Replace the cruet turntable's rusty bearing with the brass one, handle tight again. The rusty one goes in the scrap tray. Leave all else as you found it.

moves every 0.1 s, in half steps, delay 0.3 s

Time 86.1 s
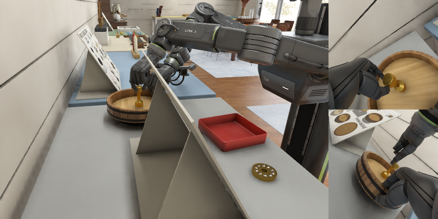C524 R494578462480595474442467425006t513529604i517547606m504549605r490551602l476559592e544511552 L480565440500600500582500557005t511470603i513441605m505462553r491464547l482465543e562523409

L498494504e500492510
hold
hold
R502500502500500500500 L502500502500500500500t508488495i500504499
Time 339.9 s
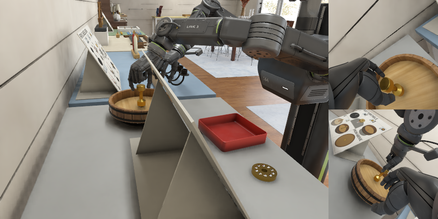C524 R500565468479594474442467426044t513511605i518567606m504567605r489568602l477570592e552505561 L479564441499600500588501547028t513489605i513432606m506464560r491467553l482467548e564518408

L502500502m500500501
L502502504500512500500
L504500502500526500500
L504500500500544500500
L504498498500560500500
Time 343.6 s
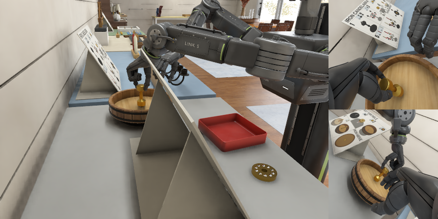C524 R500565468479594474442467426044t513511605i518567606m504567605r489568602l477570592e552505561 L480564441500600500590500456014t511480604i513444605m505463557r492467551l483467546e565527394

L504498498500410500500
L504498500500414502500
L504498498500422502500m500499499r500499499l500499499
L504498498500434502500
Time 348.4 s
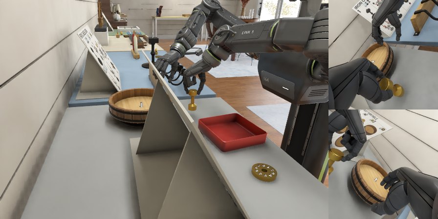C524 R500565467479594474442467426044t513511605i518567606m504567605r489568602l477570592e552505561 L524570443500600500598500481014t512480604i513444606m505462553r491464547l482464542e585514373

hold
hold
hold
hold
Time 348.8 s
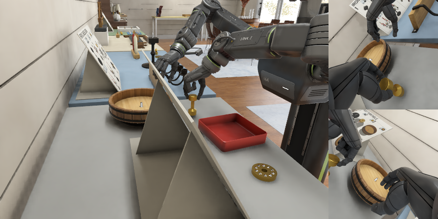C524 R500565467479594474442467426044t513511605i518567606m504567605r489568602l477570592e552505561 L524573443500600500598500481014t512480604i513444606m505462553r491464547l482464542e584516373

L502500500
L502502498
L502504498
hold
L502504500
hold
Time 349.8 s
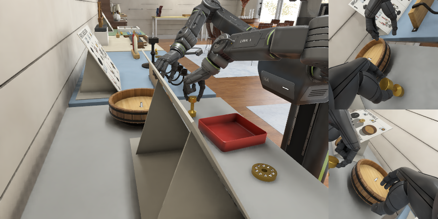C524 R500565467479594474442467426044t513511605i518567606m504567605r489568602l477570592e552505561 L524574443500600500598500481014t512480604i513444606m505462553r491464547l482464542e584516373

L502498500
hold
hold
L502498500t502483495
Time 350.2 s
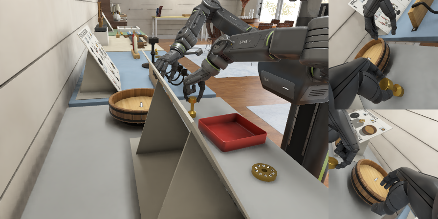C524 R501565467479594474442467426044t513511605i518567606m504567605r489568602l477570592e552505561 L524575443500600500598500481014t512480604i513444606m505462553r491464547l482464542e583517373

hold
hold
Lt502484496i502517494
Lt501493499i501508498
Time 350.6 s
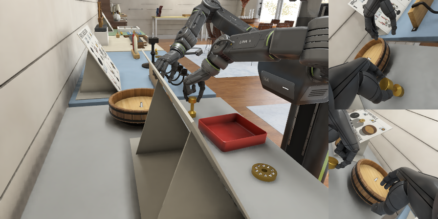C524 R500565467479594474442467426044t513511605i518567606m504567605r489568602l477570592e552505561 L524575443500600500598500481014t513480604i513444606m505462553r491464547l482464542e584517373

L502500502t499500500i500499500
Lt500501500
Lt499501500i500498500
L502500500t500501500i501498500
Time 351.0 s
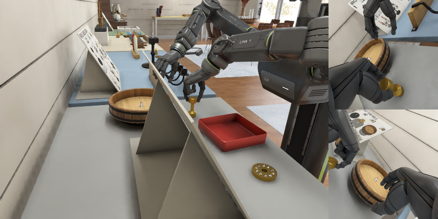C524 R500565467479594474442467426044t513511605i518567606m504567605r489568602l477570592e552505561 L524575443500600500598500481016t513481605i513444606m505462553r491464547l482464542e583517373

Lt500503500i501496500
Lt500509500i500490500m500501504r500500503l500501503
Lt500511500i499489500m500501506r500501503l501503503
Lt500506500m500501506r500502506l500501503
Lm500500505r500500504l501501504
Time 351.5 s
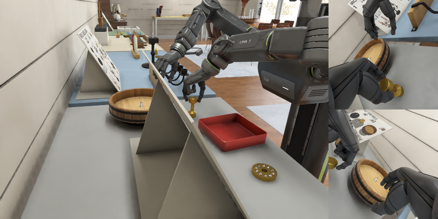C524 R500565467479594474442467426044t513511605i518567606m504567605r489568602l477570592e552505561 L524575443500600500598500481023t513486605i513437606m505463554r491464547l481465543e583517373

Lr500500503
Lm500500502r500500502l501501503
hold
Lm500500501r500500502
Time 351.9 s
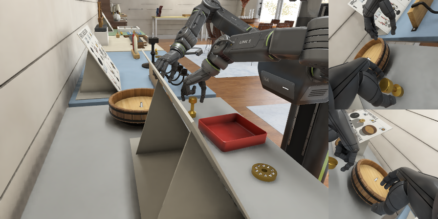C524 R500565467479594474442467426044t513511605i518567606m504567605r489568602l477570592e552505561 L524575443500600500598500481033t512492605i512429606m505464560r491466553l482467547e583517373

Ll500500501
Lr500500501
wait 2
R500500496t500502500i500499500r500497500l500496500 L504492500t500505500i500495500
R498502492t500507499i500497499m500498499 L504484498t500511500i500489500
R494504490t500503500i500497500m500498500r500498500l500499500 L504476498t500511500i500489500
R492506488t500505499i500497500l500499500 L502472498
R490506488t500499500i500499500m500499500 L502470498
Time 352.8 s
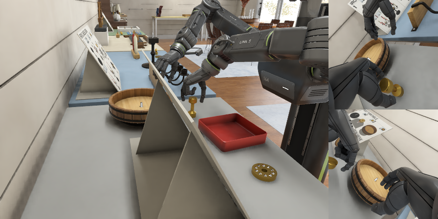C524 R500565467479594474442467426041t513513605i518566605m504567605r489566602l477567592e552505560 L525574443500600500598500481041t512497605i512424606m505464562r491466555l482467550e584516373

R490508486 L502470500
R492512486 L504468500
R492514486 L502466500
R494516488 L500466498
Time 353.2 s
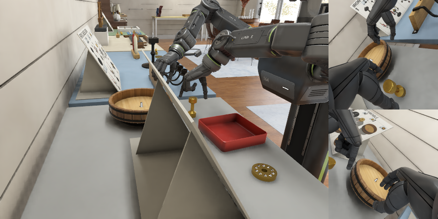C524 R499566465479594474442467426036t513516604i518564605m504565605r490565602l477566592e550505558 L525570443500600500598500481051t512504605i512417606m505464562r491466555l482467550e585515372

R496518490 L498468494500502500500
R496518494 L496470490500504500500
R496520496 L496470484
R496520496 L494470480500504502500
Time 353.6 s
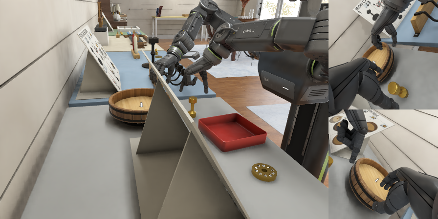C524 R497568463479594474442467426037t512515604i518564605m504565605r490565602l477566592e547508556 L525565443500600500598500481051t513504605i512417606m505464562r491466555l482467550e586513372

R498522496 L494470476500506502500
R500522496 L492474474500508502500e518496488
R500522496 L492476472
R500520498 L492480472500506500500
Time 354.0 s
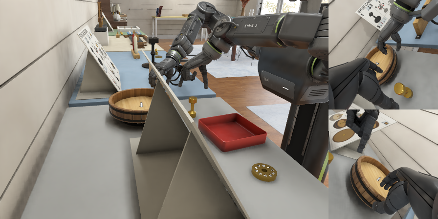C524 R496572462479594474442467426037t512515604i518564605m504565605r490565602l477566592e545511556 L523560439500600500598500479051t513504605i512417606m505464562r491466555l482467550e588512371

R502518498 L492482476500506500500
R502516500 L492484478500506500500
R502512500 L494488482500506500500
R502508502 L496492488
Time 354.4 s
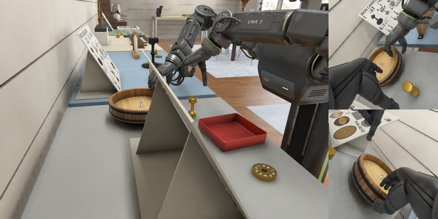C524 R496576462479594474442467426037t512515604i518564605m504565605r490565602l477566592e544515556 L522557436500600500597501475051t513504605i512417606m505464562r491466555l482467550e591512369

hold
hold
hold
hold
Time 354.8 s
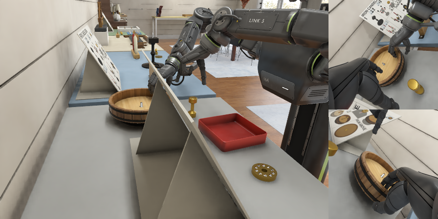C524 R496578462479594474442467426037t512515604i518564605m504565605r490565602l477566592e543516556 L520555433500600500596500472051t513504605i512417606m505464562r491466555l482467550e592513368

Rt500505500i500495500m500496500r500495500l500495500
hold
Ri500495500m500496500r500495500l500495500
Rt500504500i500495500m500496500r500495500l500495500
R502498500t500504500i500495500m500496500r500495500l500501500
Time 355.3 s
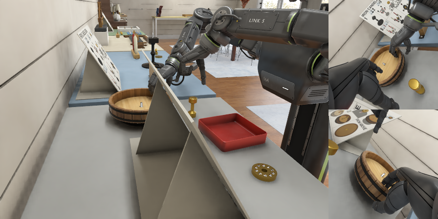C524 R496578462479594474442467426031t513518604i518560605m504562605r490561602l477562592e543517556 L520555433500600500596500472051t513504605i512417606m505464562r491466555l482467550e592513368

Rt500504500i500495500m500496500r500494500
Rt500504500i500495500m500496500r500494500
Rt500504500i500495500m500496500r500494500
Rt500504500i500495500m500496500r500494500
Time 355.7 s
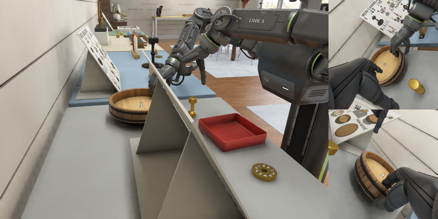C524 R496578462479594474442467426020t513523605i518554605m504557605r490554602l477562592e543516556 L520555433500600500596500472051t513504605i512417606m505464562r491466555l482467550e592513368

Rt500504500i500495500m500496500r500500499
Rt500505500i500495500m500496500
Rt500499500i500499500m500496500
Rm500496500
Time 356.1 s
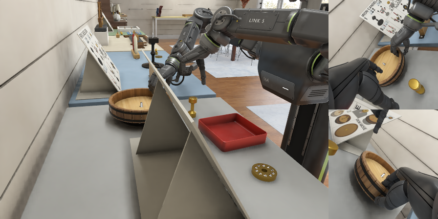C524 R496578461479594474442467426012t513526605i518549606m504552605r489552603l477563592e543516556 L520555432500600500596500472051t513504605i512417606m505464562r491466555l482467550e592513368

Rt501511496i499492497m500498499r500499500
Rt504534484i498480491m500492496r500496499l500499500
Rt508547466i497470483m500487492r501493498l500497500
Rt510548459i497467479m501484491r501492497
Rt510547460l500497500
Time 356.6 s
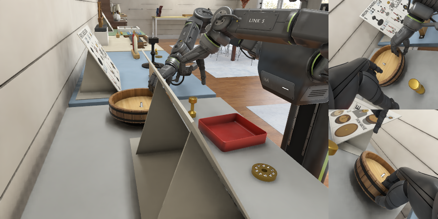C524 R496578462479594474442467426006t513529604i518548606m504549605r489552602l477563592e543517556 L520555432500600500596500472051t513504605i512417606m505464562r491466555l482467550e592513368

Ri497467478r501492497l500497500
Rr501492497l500497500
Rt510546460m505484490l500497500
hold
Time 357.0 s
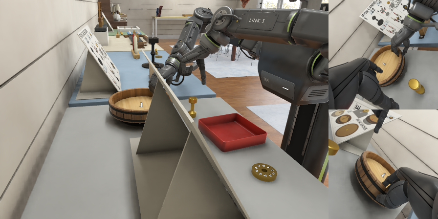C524 R496578462480594474442467425004t512531604i518547606m500549605r489552602l477560592e543516556 L520555432500600500596501472051t513504605i512417606m505464562r491466555l482467550e592513368

hold
R500496500
R500494500m504483490l500496499
R500492500
R500490502
R500488502
hold
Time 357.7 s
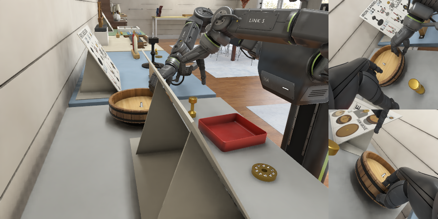C524 R496578461480595474442467425004t513531603i518547606m502549605r490551602l477559592e544516555 L520555433500600500596500472051t513504605i512417606m505464562r491466555l482467550e591513368

R500490500
Rt509546461l498497500
hold
hold
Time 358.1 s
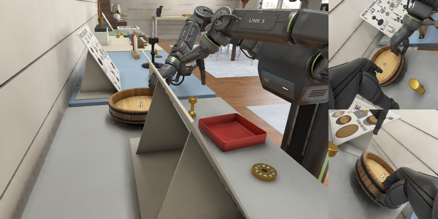C524 R496577461480595474442468425004t513531603i518548606m502549605r490551602l477560591e544514555 L520555432500600500596500472051t513504605i512417606m505464562r491466555l482467550e592513368

R500496502l499496500
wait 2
R500494502496502502500
R502492502496500504500
R502492502494500504500
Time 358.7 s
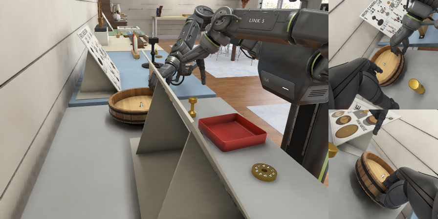C524 R496577461480595475442468425004t513531604i518548606m502549605r490551602l476560592e544514555 L520555432500600500596500472051t513504605i512417606m505464562r491466555l482467550e592513368

R502492504494498504500
R502492504494498504500
R502492504494498506500t508546461l499495499
hold
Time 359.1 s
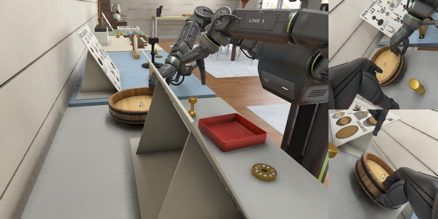C524 R496577461480594473443466425004t513531604i518548606m502549605r490551602l476559592e544515556 L520555432500600500596500472051t513504605i512417606m505464562r491466555l482467550e592513368

hold
hold
hold
hold
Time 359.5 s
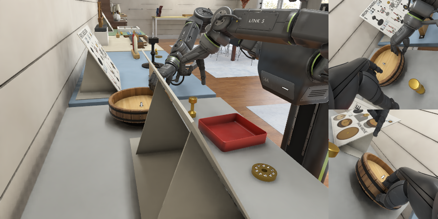C524 R496576461479594472445465424004t513531603i518548606m502549605r490551602l476559592e544516557 L520555432500600500596500472051t513504605i512417606m505464562r491466555l482467550e592513368

hold
hold
hold
hold
Rt507546462i497466477l500496500
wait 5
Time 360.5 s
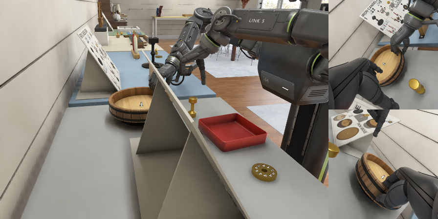C524 R496576461479593471445465425004t513531603i518548606m502549605r490551602l477559592e544516557 L520555432500600500596500472051t513504605i512417606m505464562r491466555l482467550e592513368

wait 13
Rt507545463
hold
hold
hold
hold
hold
hold
hold
hold
R502494502496500504500
R500492502494498506500
R500492502492498506500
R502490502492498506500
R502488502490498506500
R502488502492496508500
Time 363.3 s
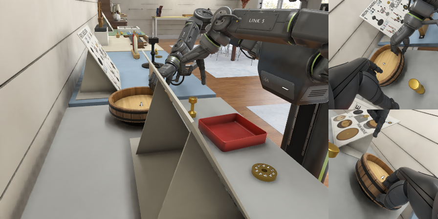C524 R496576461478593470446462425004t513531603i518548606m502548605r490551602l477559592e544517558 L520555433500600500596500472051t513504605i512417606m505464562r491466555l482467550e592513368

R502488502492498506500
R502488502494498506500e500508508
R502484502t506545464m502484491r500493497l499496499
R502482502
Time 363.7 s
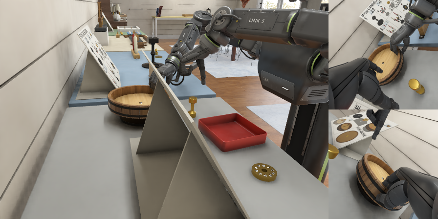C524 R496575462476591466448459425004t513531604i518548606m502548605r490550602l477558592e544520560 L520555433500600500596500472051t513504605i512417606m505464562r491466555l482467550e592513368

R502482502
R502480502496500502500m500487493
R502478502
R502478502496500504500m499489494
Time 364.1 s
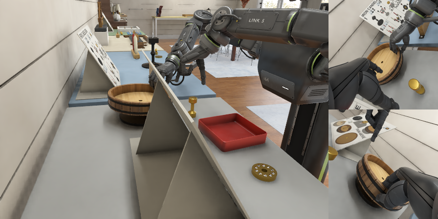C524 R496573462476591466449458425004t513531604i518548606m505548605r489550601l476557591e545518560 L520555433500600500596500472051t513504605i512417606m505464562r491466555l482467550e591512368

R504478502496500504500
R504478500
R502478500
R502480500i497465476m498489494r501494498l500496500
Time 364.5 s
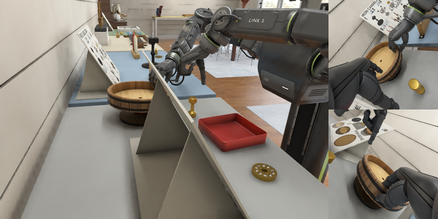C524 R496571462475590465449457425004t513531604i518548606m507548605r489550601l476557591e545516560 L520555433500600500596500472051t513504605i512417606m505464562r491466555l482467550e591512368

R502482502
R502486502
hold
Rm499488493r501493497l501496499
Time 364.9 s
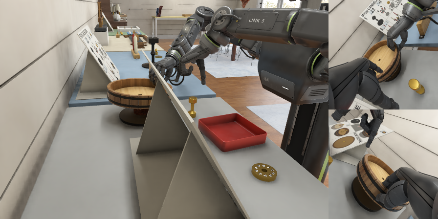C524 R496568462475590465449457425004t513531604i518548606m506548605r489550602l476557592e546514560 L520555433500600500596500472051t513504605i512417606m505464562r491466555l482467550e591512368

hold
hold
hold
hold
hold
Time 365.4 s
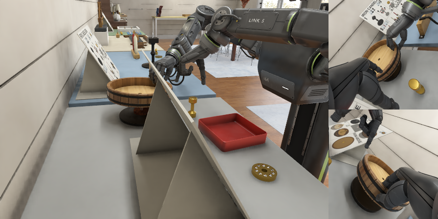C524 R496568462475590465449457425004t513531604i518548606m506548605r489549602l477556591e547514560 L520555433500600500596500472051t513504605i512417606m505464562r491466555l482467550e591512368

R502492502
hold
hold
R502494500
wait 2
R500492508
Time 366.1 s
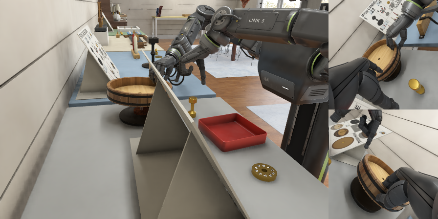C524 R496567462475590465449457425004t513531604i518548606m506548605r489549602l477556591e547513560 L520555433500600500596500472051t513504605i512417606m505464562r491466555l482467550e591512368

R498488516l501497500
R496484524
R496482530
R494480534
R492480538
R490478542
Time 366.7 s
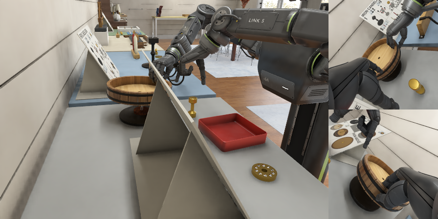C524 R495566464475590465449457425004t513531604i518548606m506548605r489549602l477557592e549511562 L520555433500600500596500472051t513504605i512417606m505464562r491466555l482467550e591512368

R490474544
R492472546
R492472546
R492470546
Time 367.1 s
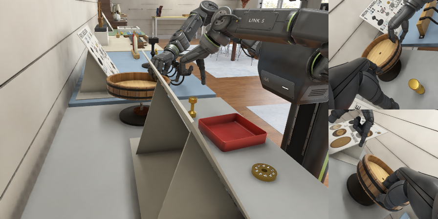C524 R493563471475590465449457425004t513531604i518548606m506548605r489549602l477556592e553506564 L520555433500600500596500472051t513504605i512417606m505464562r491466555l482467550e591512368

R490468548
R490464552
R492464554
R490464556
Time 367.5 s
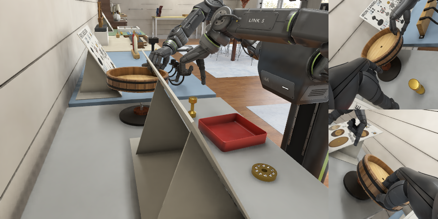C524 R492560478475590464449457425004t513531604i518548606m506548605r489549602l477556592e558499564 L520555433500600500596500472051t513504605i512417606m505464562r491466555l482467550e591512368

R488464554e528472496
R488468556e524484504
R492470556e522494516
R494474556e518502524
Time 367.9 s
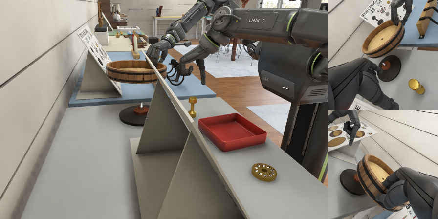C524 R490555487475590464449457426004t513531604i518548606m506548605r489549602l477556592e564492563 L520555433500600500596500472051t513504605i512417606m505464562r491466555l482467550e591512368

R494478554e516504524
R494482554e512510526
R492484554e510514528
R492486554
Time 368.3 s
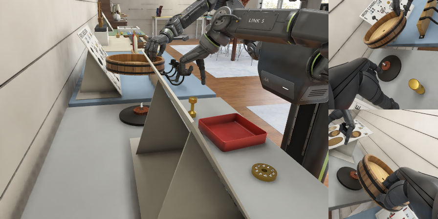C524 R488550497475590465449457425004t513531604i518548606m506548605r489549602l477556592e568491565 L520555433500600500596500472051t513504605i512417606m505464562r491466555l482467550e591512368

R492484554
R492482552t507545465m498487493r501492497l501497499
R492484550
R492486546
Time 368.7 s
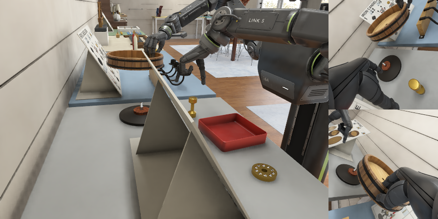C524 R487549505475590465449457426004t513531603i518548606m506548605r489549602l477556592e570491569 L520555433500600500596500472051t513504605i512417606m505464562r491466555l482467550e591512368

R492490544
R494490540
R494492536
R496492532m497486492l500498500
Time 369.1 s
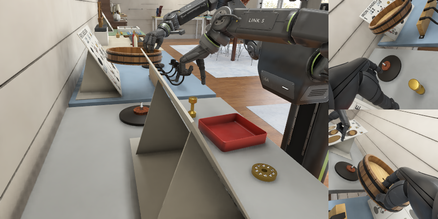C524 R485547514475590465449457425004t513531604i518548606m508548605r489549602l478556591e572492570 L520555433500600500596500472051t513504605i512417606m505464562r491466555l482467550e591512368

R498492528
R500492520m499487493r502492497
Rm503491495
hold
